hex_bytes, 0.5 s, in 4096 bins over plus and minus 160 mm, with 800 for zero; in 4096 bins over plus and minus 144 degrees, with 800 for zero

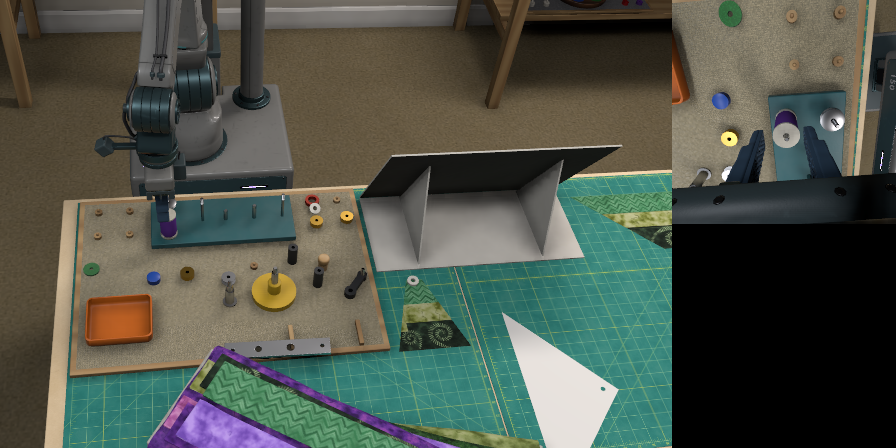R -213 1113 1019, 0 100 -1, -17 0 99, 39. Base. Camera 1223, 7 74 67, 100 -9 0

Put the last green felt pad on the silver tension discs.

D135E899C8028007FF992800800800
